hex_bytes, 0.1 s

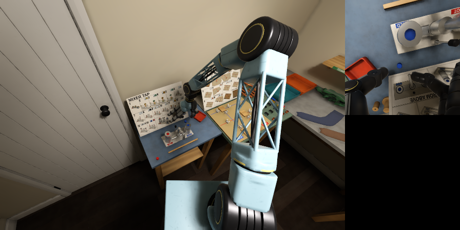R 102 821 658, -6 100 -2, -98 -6 -19, 51, tips 0 -46 172, 30 122 160, 0 28 160, -30 125 157. Base. Camera 906, 0 77 64, 100 0 0

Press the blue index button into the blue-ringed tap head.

7E67F982F80080C77AC0E80082C7DB8008008008007EE7FC800800800800800800
